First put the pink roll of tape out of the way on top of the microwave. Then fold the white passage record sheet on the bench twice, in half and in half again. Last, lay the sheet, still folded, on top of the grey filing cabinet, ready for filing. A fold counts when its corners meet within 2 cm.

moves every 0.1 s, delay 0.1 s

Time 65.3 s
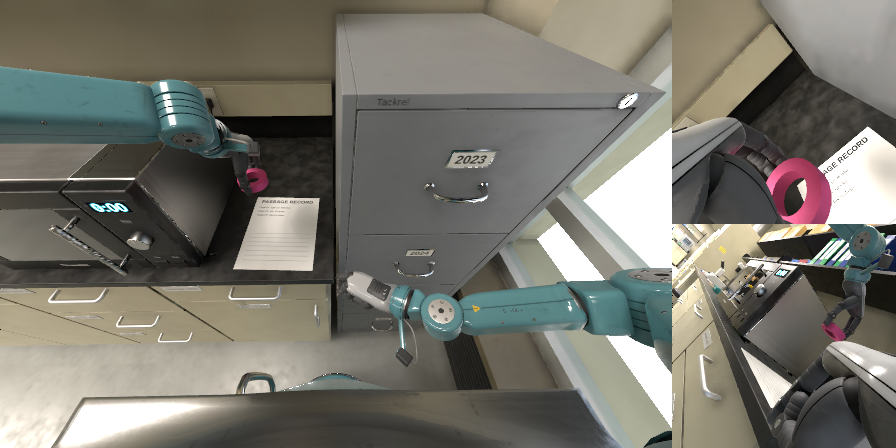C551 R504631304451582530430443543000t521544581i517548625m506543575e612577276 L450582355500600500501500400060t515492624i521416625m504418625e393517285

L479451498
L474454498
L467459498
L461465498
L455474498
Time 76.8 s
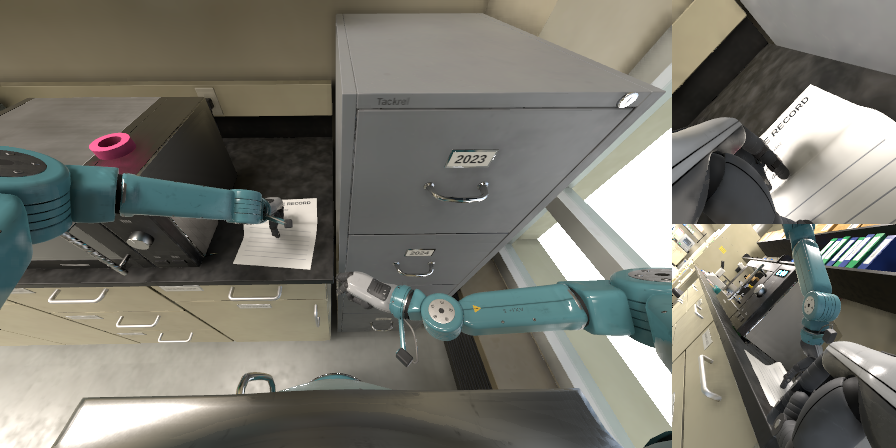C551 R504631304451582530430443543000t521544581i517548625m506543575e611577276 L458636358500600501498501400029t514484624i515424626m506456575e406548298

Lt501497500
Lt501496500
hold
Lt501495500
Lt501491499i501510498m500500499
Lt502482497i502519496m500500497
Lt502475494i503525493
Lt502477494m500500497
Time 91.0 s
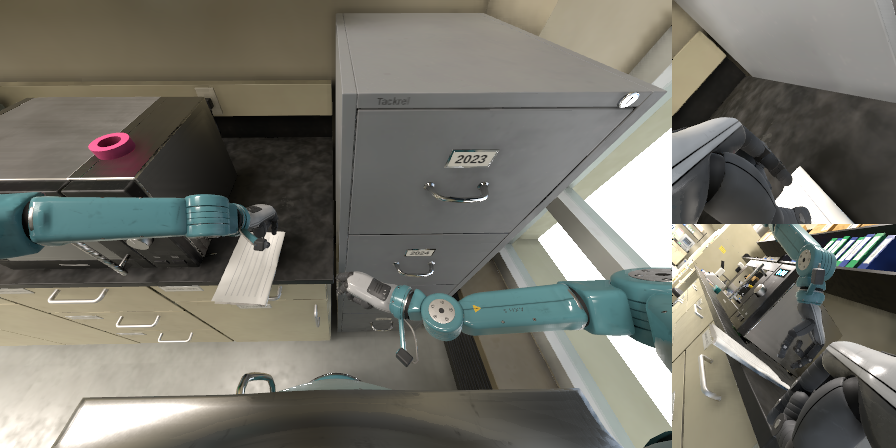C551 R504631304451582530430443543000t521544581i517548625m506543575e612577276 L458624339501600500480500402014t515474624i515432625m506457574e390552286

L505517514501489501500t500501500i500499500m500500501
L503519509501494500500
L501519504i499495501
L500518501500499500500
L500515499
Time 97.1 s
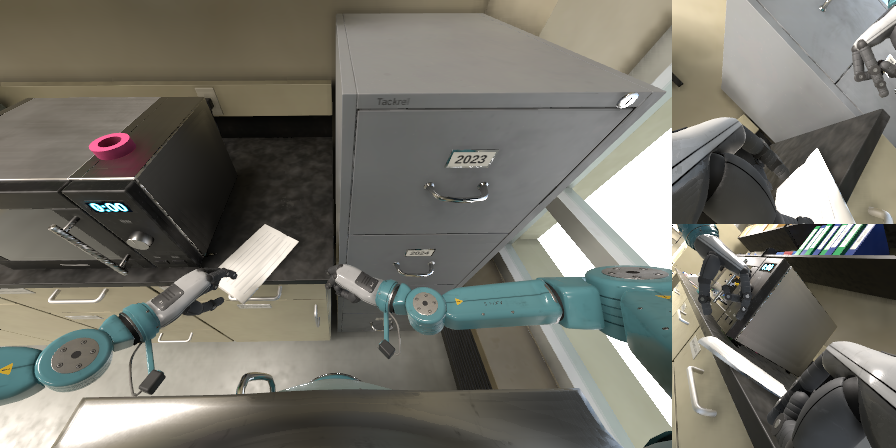C551 R495630308445580524438442553000t521544581i517548625m506543575e605581279 L439622300526586545456552427028t515483624i515424625m507457575e366548235

R467496515488507510500 L495515483516501490500
R465496516488507511500 L498522490516501489500e508531526
R465496515488508511500 L502529497516501490500
R465496516488508511500 L505528505514501492500
R466497515488508510500e467512504 L507522508511500493500t501499500i500501500
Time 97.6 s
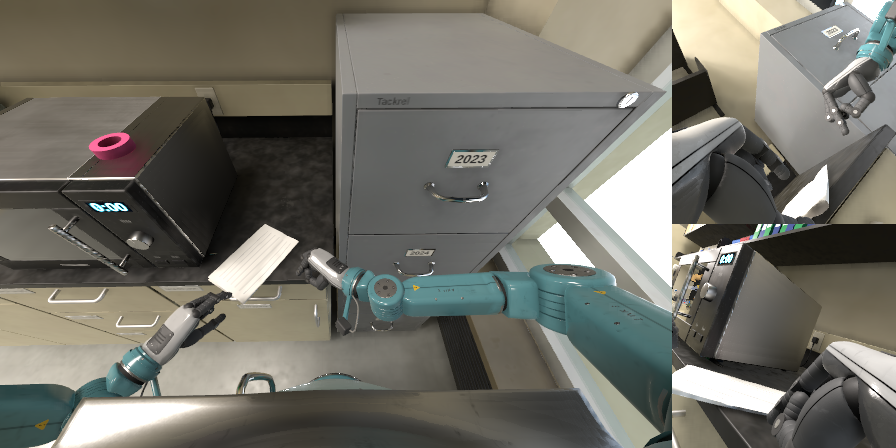C551 R475628316432572514459447574000t521544581i517548625m506543575e587591284 L438632294542561567468579448028t515483624i515424625m506457575e371566247

R470499513489507509500e470510503 L508514513507499496500t500496500i500504500m500500499
R476503512491505508500 L510508517t500499500i500501500
R481510512495503505500 L510503517t500498500i500502500
R485517512 L508500514t501490498i501510498m500500499
R490520509 L505500508t500498500i500502500m500500501
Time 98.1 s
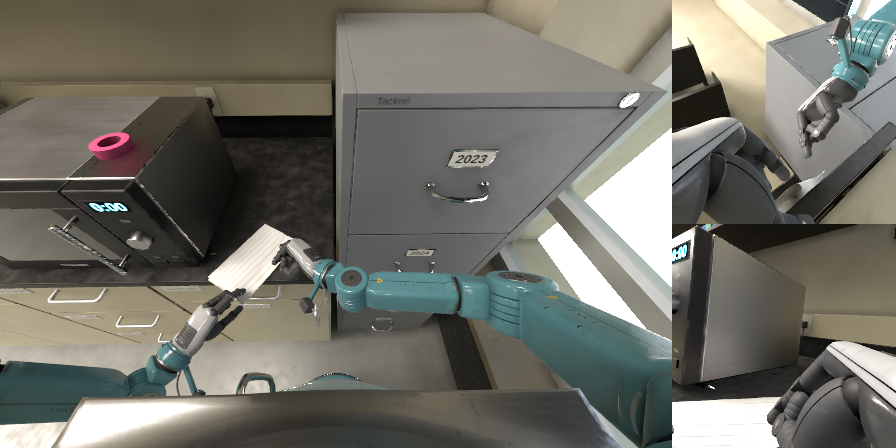C551 R461630323424565510473455585000t521544581i517548625m506543575e573596283 L443637301545553572472585455024t515481624i515426625m507457574e376573253

R495519505 L502500503t501492499i501507499m500500499
R498515503 Lt499503501i499496501m500500501
R499512501
R499507500
Lt500502500
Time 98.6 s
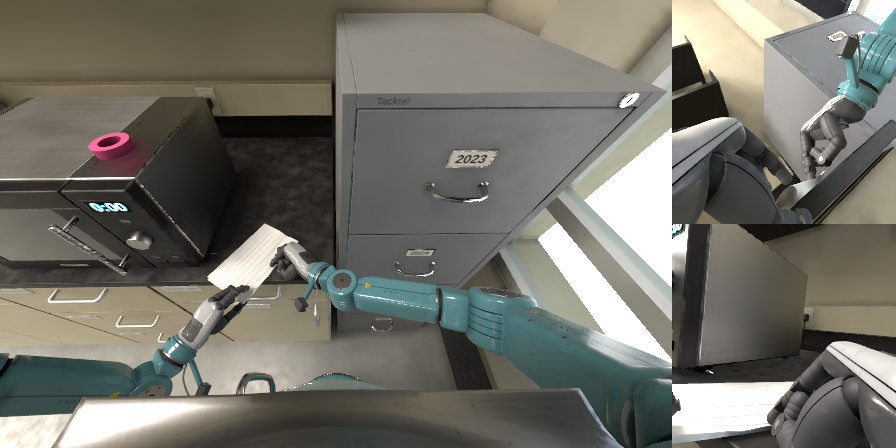C551 R459637325424564510473454585000t521544581i517548625m506543575e569600279 L444637303544553572472585455018t515477624i515429625m507457574e376573253

Ri500499500
Lt500498500i500501500
Lt500495500i500505500
hold
Lt500495500i500505500
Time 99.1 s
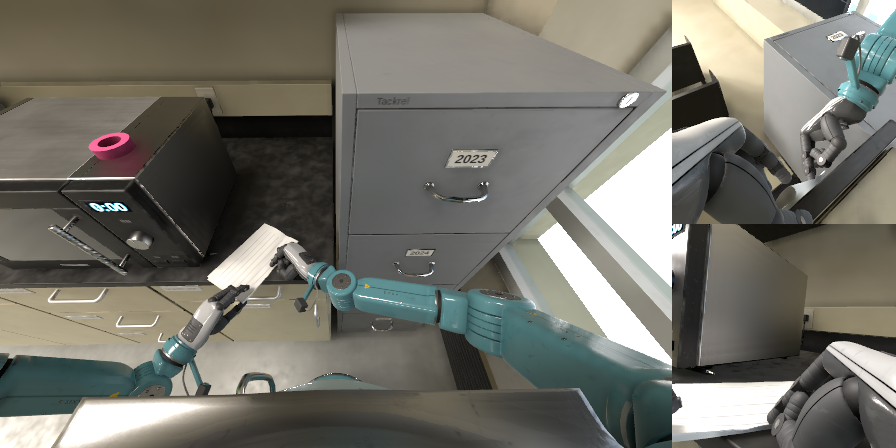C551 R459637325424564510473454585000t521544581i517548625m506543575e569601278 L444637303544553572472585455016t515475624i515431626m507457574e376574253

Lt500496500i500506500
Lt500496500
Lt500496500i500506500
Ri500498499 Lt500496500i501506500
Lt500496500i501506500
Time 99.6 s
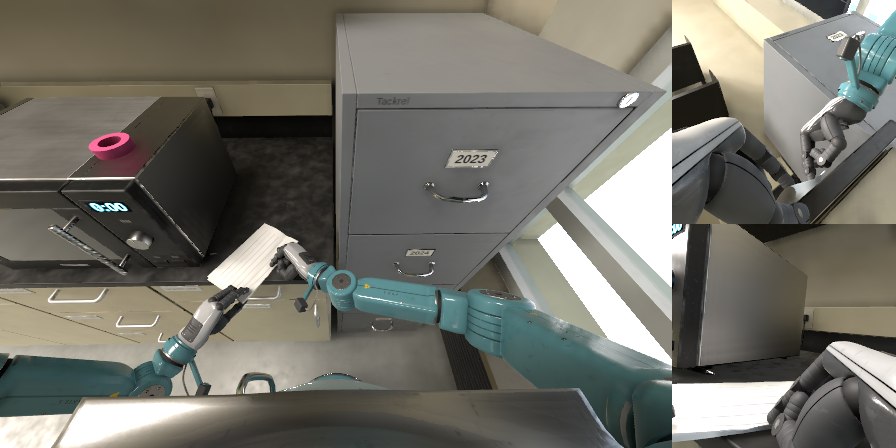C551 R459637325424564510473454585000t521544581i517548625m506543575e569601278 L444637303544553572472585455007t515470624i515438626m507457574e376573253

Lt500496500i501506500
Lt500496500i501506500
Ri501496499 Lt500496500i501506500
Lt500496500i501506499
Ri501497499 Lt500495500i501507498
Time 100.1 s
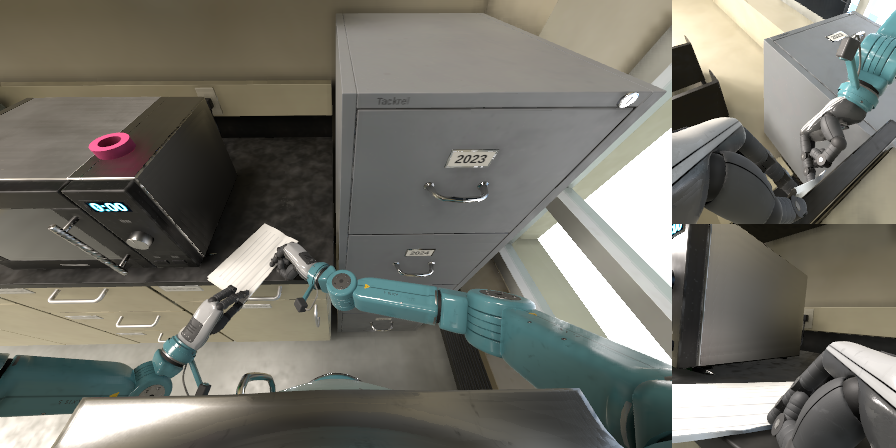C551 R459637325424564511473454585000t521544581i517548625m506543575e569601278 L444637303544553572472585455000t515464624i517446626m507457574e376573253

Ri500498499 Lt500495500
Lt499494500
Ri499500500 Lt500493500i500501500
R501504499i500499500 Lt500493499
Ri500501500 Lt502486495i502512496m500500498
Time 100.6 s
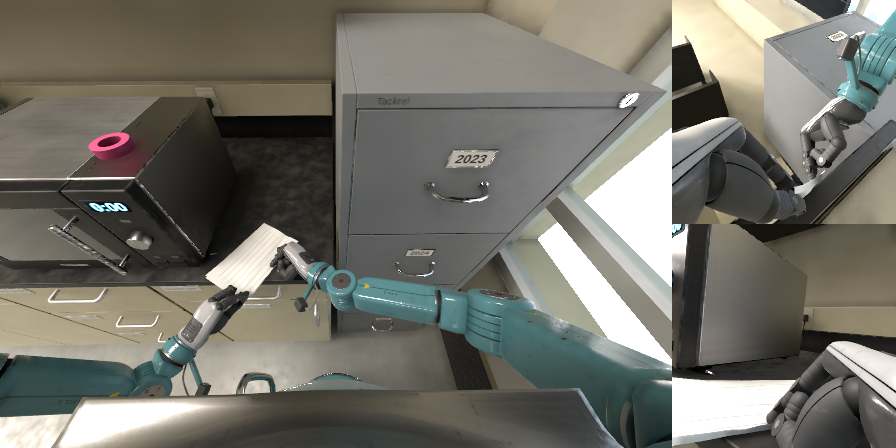C551 R459637325424564511473454585000t521544581i517547624m506543575e569601278 L444637303544553572472585455000t515461626i517447626m507457574e376573253

Ri500499500 Lt503476490i504523490m500500497
Lt504470486i505529486
Ri500497499 L500495502496500502500m500500497
L501487503491500505500m500500497
Ri500498499 L502482504488500507500m500500497
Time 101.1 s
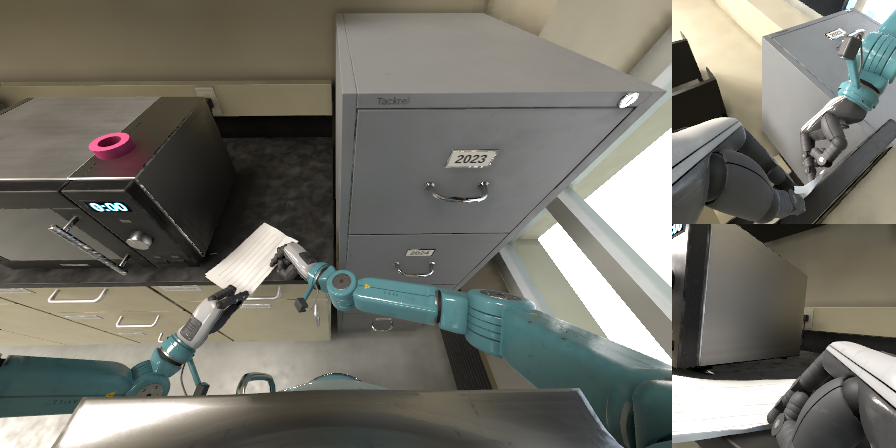C551 R459637325424564511473454585000t521544581i517548625m506543575e569601278 L444636303543557570470582451000t515461625i517449626m507457571e376572253

L503482504487500508500m500500497
Ri500497499 L503482505487501508500m500500497
Ri500499500e500498502 L503482506488501508500m500500497
L504483508488500508500m500500497
Ri500498499 L505484509487500507500m500500497
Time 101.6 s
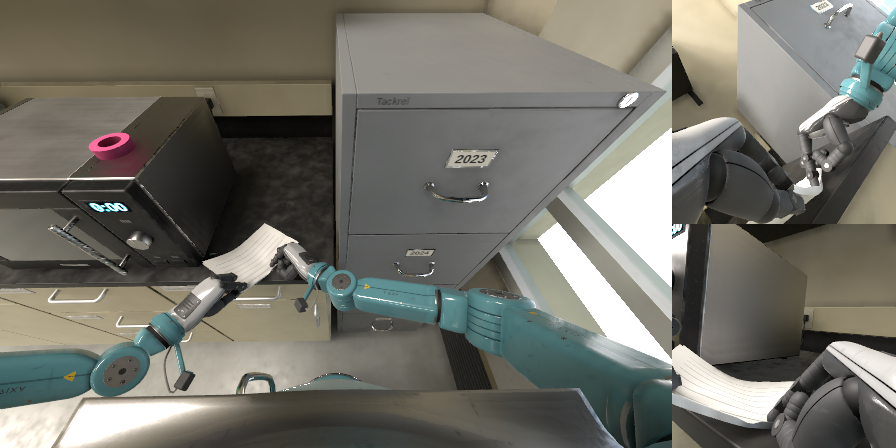C551 R459638325424564510473454585000t521544581i517548625m506543575e569601279 L445627305533577554459564435000t514461625i517449626m507457566e369558247

L505484509487500507500m500499498
L506485510488500508500m500499498
Ri500496499 L507486511488500508500
Ri500497499 L508487512487500507500m500499499
L508488513487500507500
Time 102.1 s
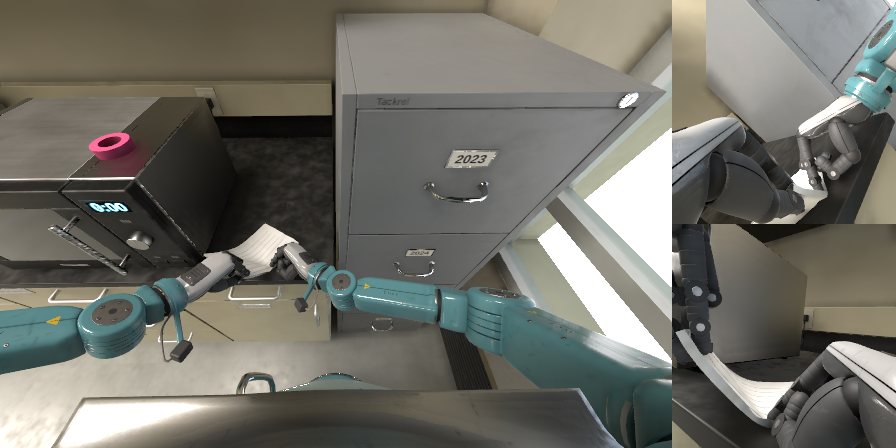C551 R459637325424564510473454585000t521544581i517548625m506543575e569600279 L449619311520592533452539422000t514461625i517449626m507455563e368551249

Ri500497498 L508490513487500508500
Ri500496498 L508491513487500508500e511484534
L509492514486500508500e513481537
Ri500497499 L509493515487500508500e516480537
Ri501495498 L510495515487500508500
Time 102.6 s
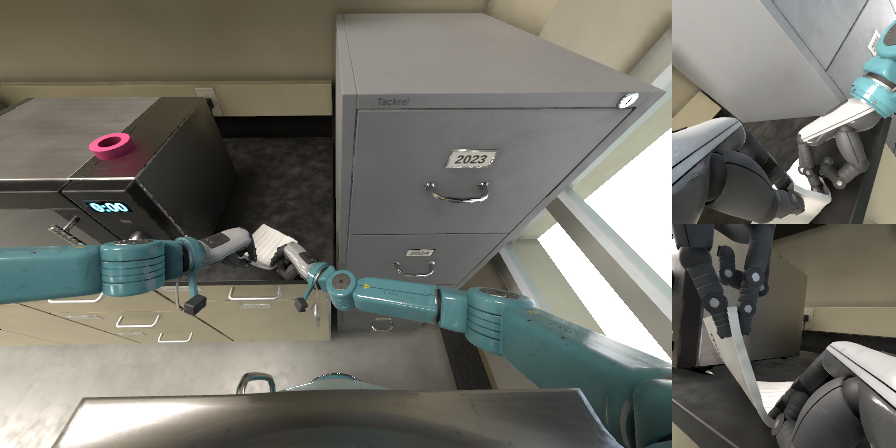C551 R459638325424564511473454585000t521544581i517548624m506543575e569600279 L452615316508599513448515416000t514461625i517449626m507455563e372545262

L509496516487500508500
Ri501494498 L509497516487500508500
Ri501493498 L510499516487500508500
Ri501492497 L510500516487499508500
Ri502490496 L510502516487499508500
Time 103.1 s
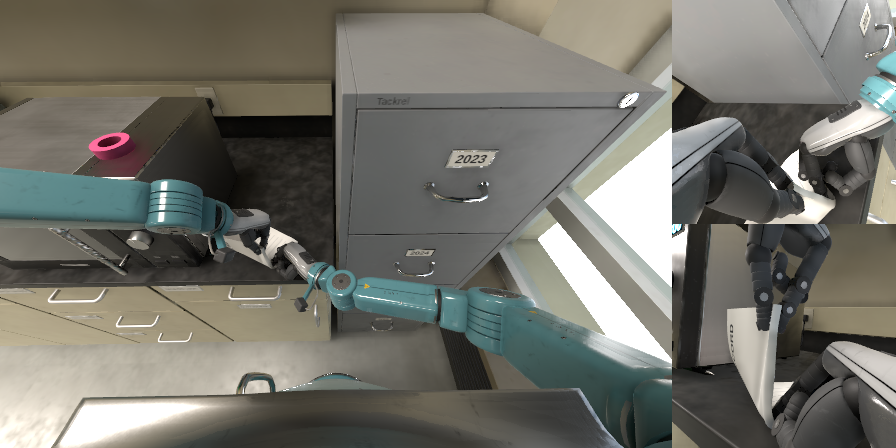C551 R459637325424564511473454585000t521544581i517547624m506543575e569600279 L457614325492599487448485416000t514460625i517449626m507455563e387532284

Ri501493496 L510503516487500508500
Ri501494497 L510504516488500508500
L510505515488500508500
Ri501495498 L507505510491500505500
L504503505496500502500
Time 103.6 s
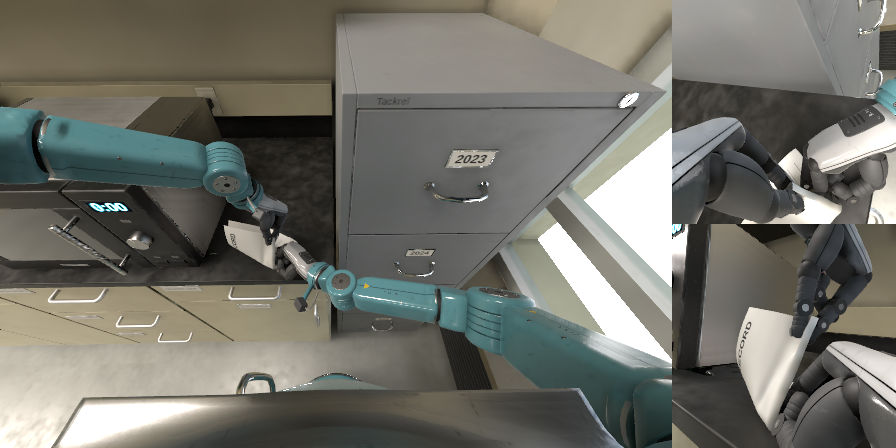C551 R459637325424564511473454585000t521544581i518545623m506543575e569600279 L462616331480592467451461422000t514460625i517449626m507455563e401530295

Ri501494497
Ri501493497 L499500500
hold
L500500500
Ri502491496
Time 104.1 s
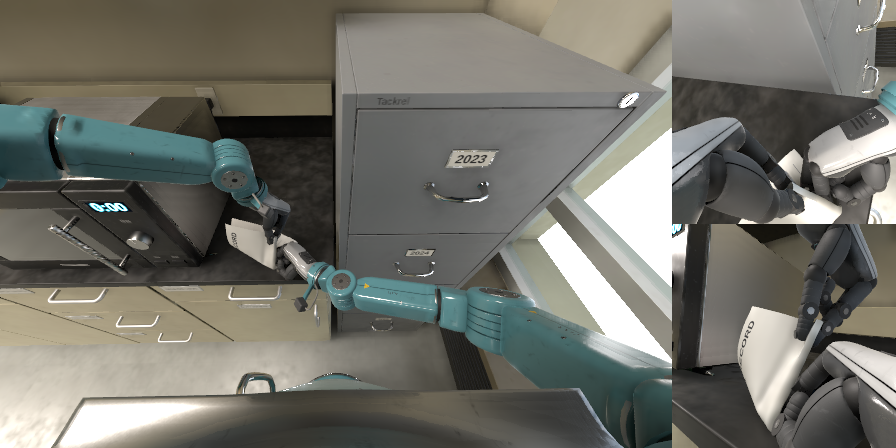C551 R459637325424564511473454585000t521544581i518545623m506543575e569600279 L462616332479591466452460422000t514460625i517449626m507455563e403530296

Ri502491495
Ri501491495
Ri499493496
hold
Ri500492496
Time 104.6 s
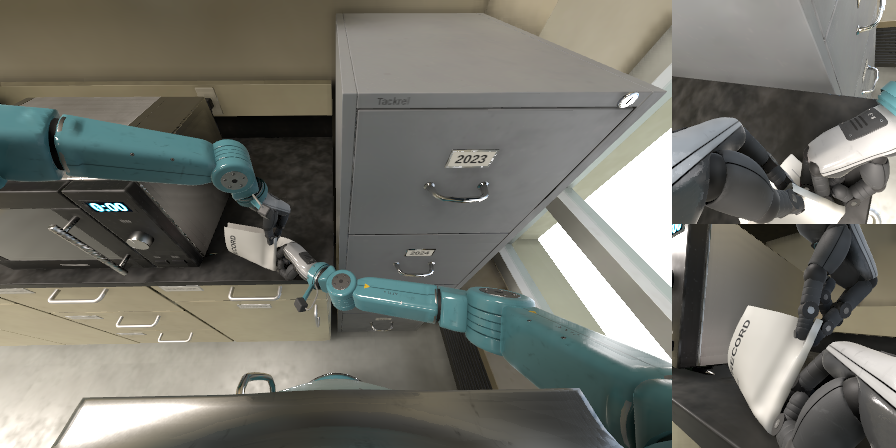C551 R459637325424564510473454585000t521544581i520541621m506543575e569600279 L462616331479592466452460422000t514461625i517449626m507455563e403530296

Ri501493496
hold
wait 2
Ri502493497
hold
hold
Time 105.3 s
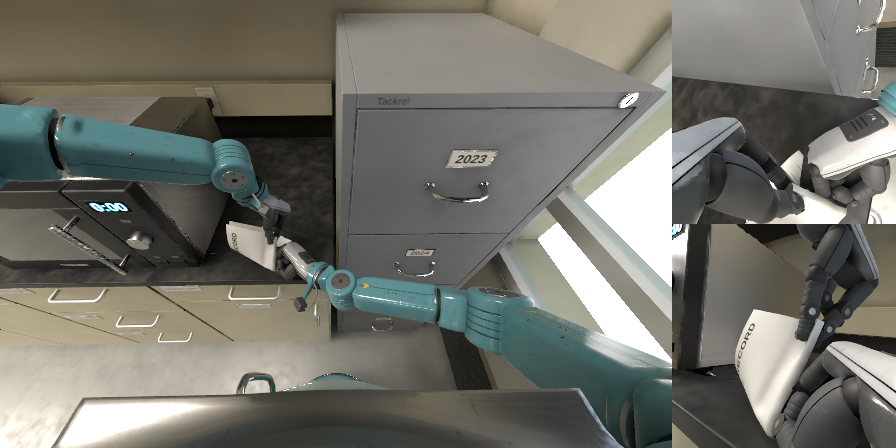C551 R458637325424564510473454585000t521544581i519540621m506543575e568600279 L462616331479592466452460422000t514461625i517449626m507455563e403530296

R503503499
R504499499
R510495494
R518493489
R519487487i501498499 L503502503498503502500
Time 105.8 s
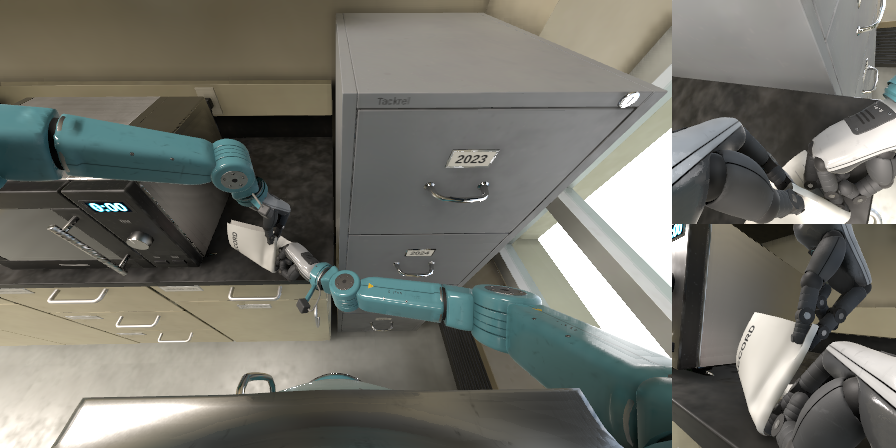C551 R463635323424565510473455585000t521544580i519536620m506543575e574599279 L462616331479592466452460422000t514461625i517449626m507455563e403530296

R515479488i499503501 L508505506494507504500
R507477494503500497500i498507503e512483515 L510507508491507506500
R501483500507500492500i498508504 L509508509491504507500
R496488503510500488500i498508504 L507508509491501506500
R495492502511500487500i499505502 L506509509491500506500
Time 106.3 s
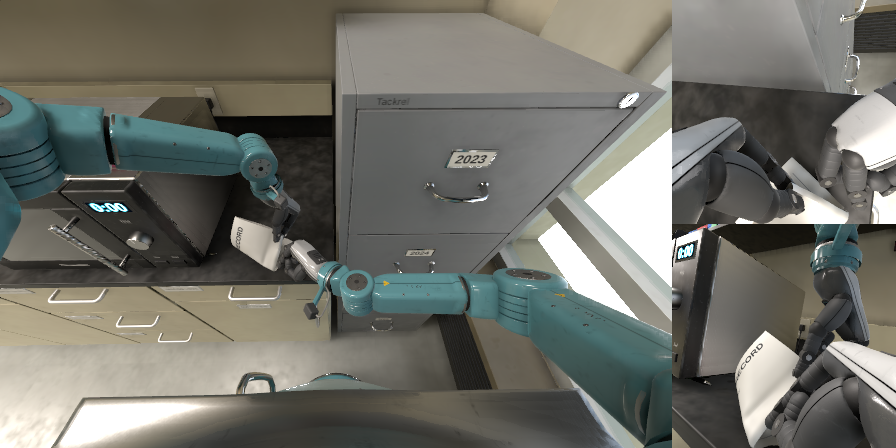C551 R466627320429569515470451582000t521544581i518544623m506543575e579593284 L465619335468584457450446432000t514460625i517449626m507455563e413533301

R495494503511500486500 L506510508492500507500
R495495504511500486500 L506510508492500507500
R495494504510500488500 L506510508493500506500
R496496503508500490500 L505511507494500505500
R497497502506500493500e492491509 L505511505496500503500
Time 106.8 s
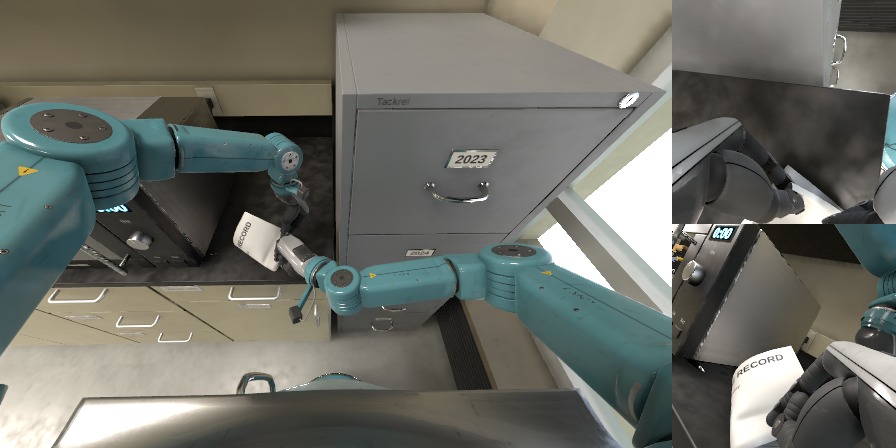C551 R464624323448580531456444571000t521544580i517546624m506543575e572586293 L468624339459572444457430442000t514460625i517448626m507455563e431543306

R498498501504500495500 L504511505
L503511505
L503511504
L502508502
hold
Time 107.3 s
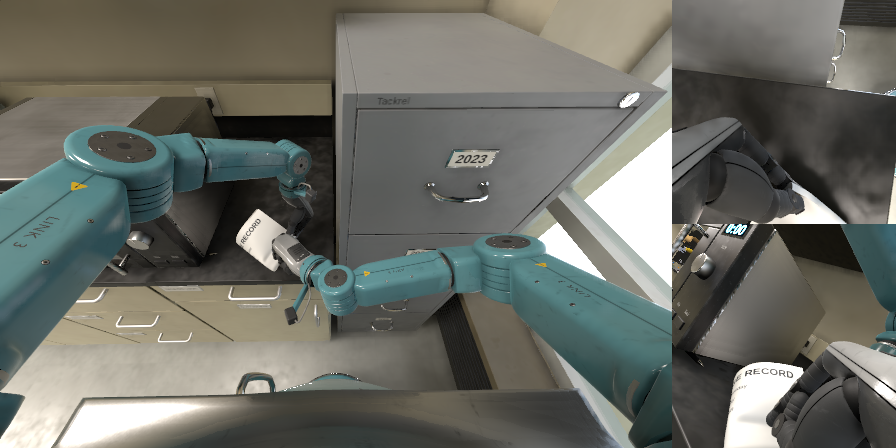C551 R464623323452581534454444569000t521544580i517546624m506543575e571584295 L470629341458570443458429443000t514460625i517448626m507455563e436547307

hold
hold
hold
R498503501 L499500501
R494506502 L497500502
R490511503 L497501503
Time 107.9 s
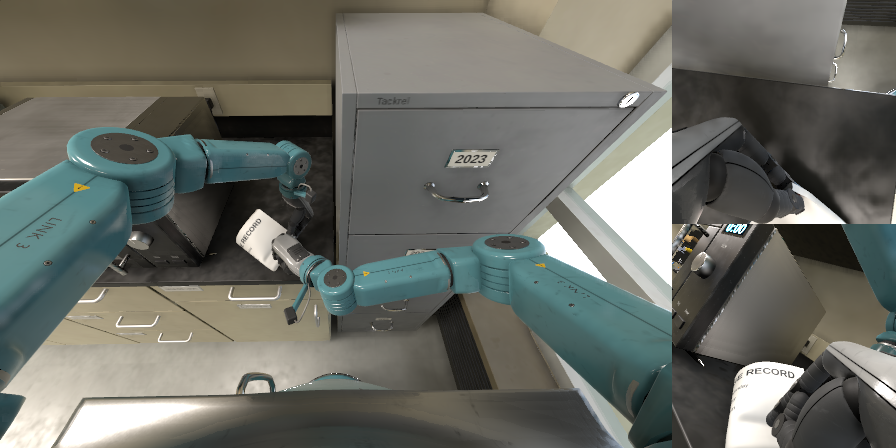C551 R463624324452581534454444569000t521544581i517546624m506543575e569585294 L469629341458571443458429443000t514460625i517448626m507455563e436548307

R489516504 L497501503
R492520503
R495521502
R498519501e494507494
R499516501e495505496
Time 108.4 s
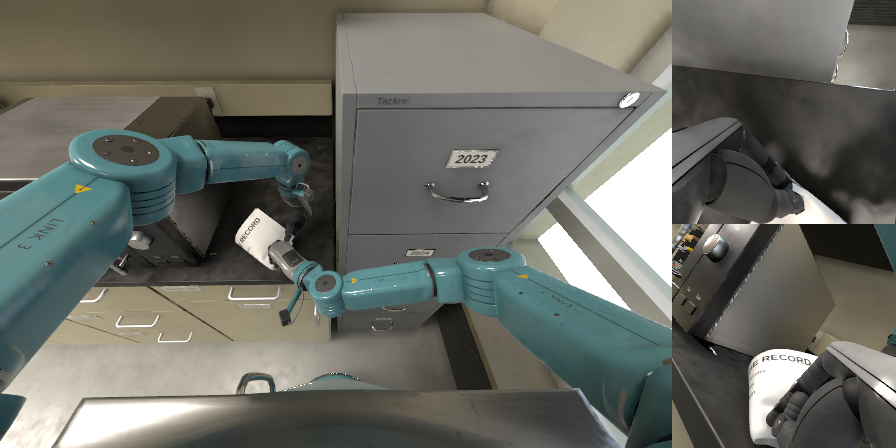C551 R459634325452581534454444569000t521544581i517546624m506543575e564589291 L469630342458571443458429443000t514460625i517448626m507455563e436549307

R499513500i500502501
R500510500i500502501
R500506499 L500499501
Lt504471487
Lt503478491i504520491m500501503
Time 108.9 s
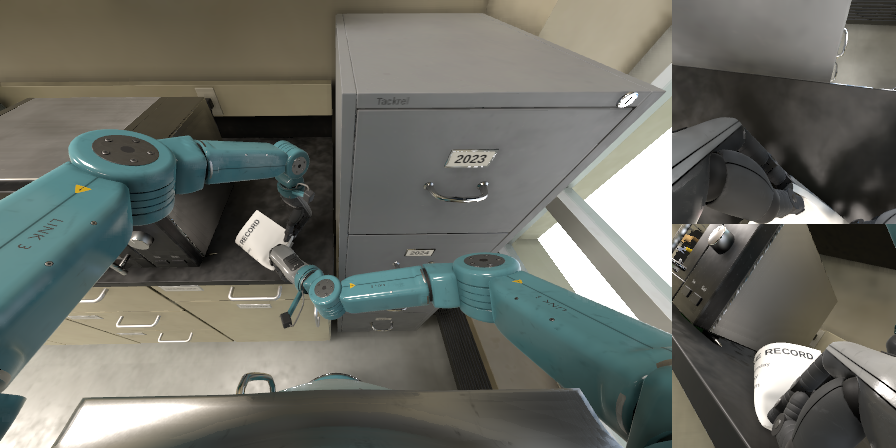C551 R459637325451580534454443568000t521544581i517550625m506543575e563591290 L468630342458571443458429443000t514460625i517448626m507455563e436549307

Ri500498499 L501499502t502492496i501506497m500502507
Lt501502499i500496500m500501507
Ri500497499 Lt501503499i500495499m500500506
Ri500498500 Lt500503500i499494500m500500506
Lt500503500i499496500
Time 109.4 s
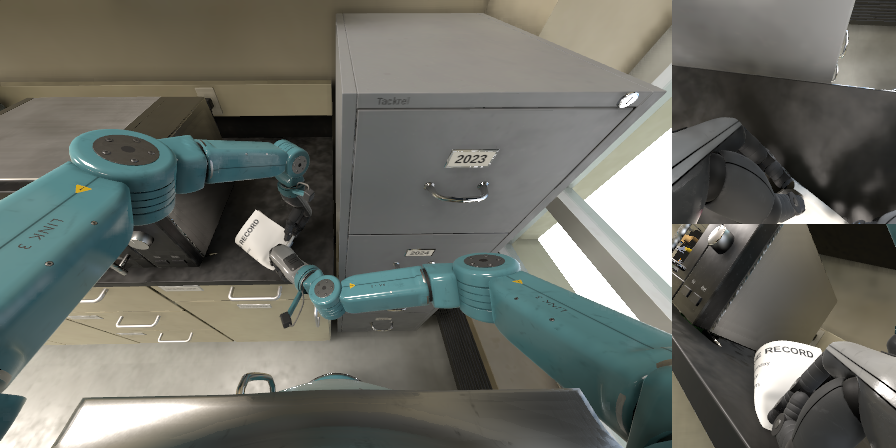C551 R459637326451580534454443568000t521544581i517549625m506543575e563591290 L469629342458571443458429443000t515462624i517445625m507456570e436549307

Ri500497499 Lt500501500i499499500m500500502
Ri501495498 L499501500t500503500i499497500m500500501
Ri501494498 Li500498500
Ri501494498 L500501501t500503500i499497500
Ri501493498 L501500502t500504500i499496500
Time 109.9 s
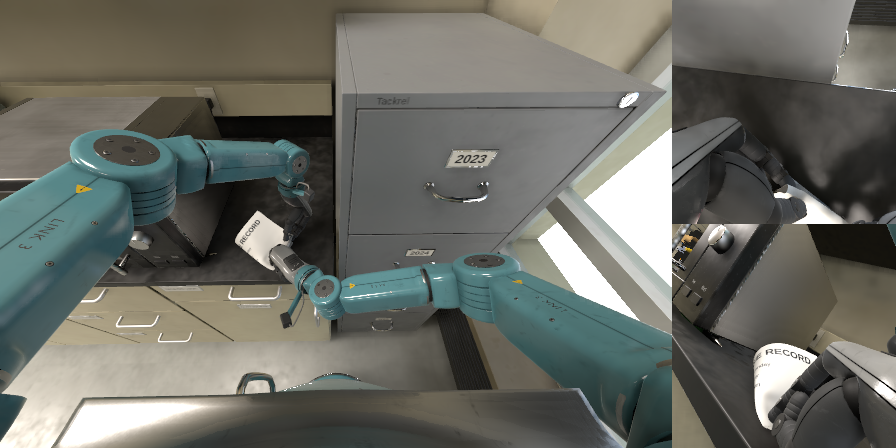C551 R459637325451580534454443568000t521544581i517550625m506543575e563591290 L469629343458571443458429443003t515466624i516440625m507457574e436549307

L501499502i500497500
Ri501493498 L501498502502500499500t501504500i500497500
Ri501493498 L501497502504500497500i500498500
L502494504506500495500t500504500i499496500
Ri501493497 L503491506509500493500t500502500i500497500
